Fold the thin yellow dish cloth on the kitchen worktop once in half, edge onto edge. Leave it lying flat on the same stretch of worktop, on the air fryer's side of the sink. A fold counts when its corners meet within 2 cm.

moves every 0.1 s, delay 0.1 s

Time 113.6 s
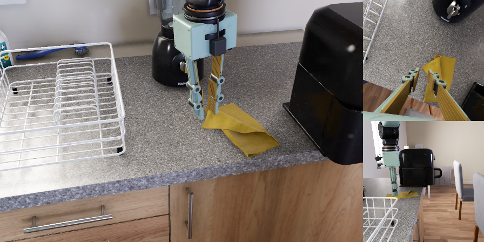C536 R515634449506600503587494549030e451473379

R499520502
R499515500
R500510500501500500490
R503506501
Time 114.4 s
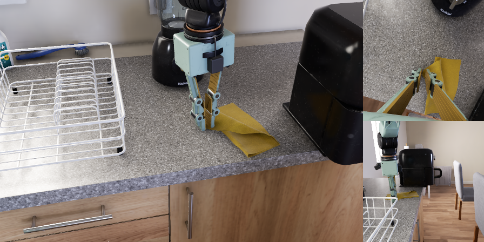C536 R516645452506600503589494545011e454480384

R506503503501500500495
R504504502500500500494
R501503501
hold
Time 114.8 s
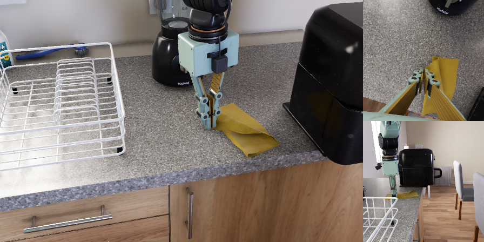C536 R518645453506600503589494545002e455481384

R500502500
R500497500501499499500
R500490501501497499500
R501480503501493499500
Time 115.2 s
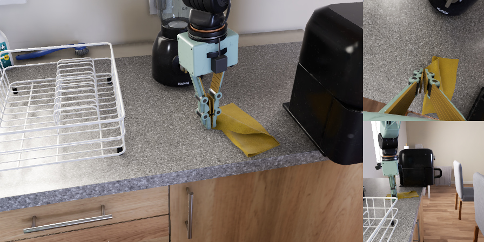C536 R518645453506600503589493546002e455481384

R504475505502489498500
R507474508503487498500
R509475512503486498500
R512479516503485498500
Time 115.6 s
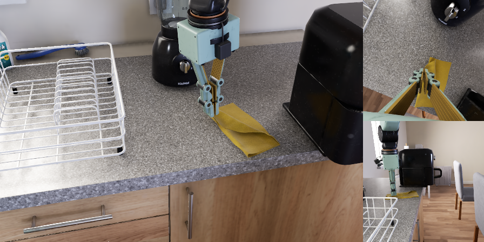C536 R519635455509599508581489558002e452475380

R514485518503486498500
R514492517502489498500
R511497514502491499500
R507500509502495499500
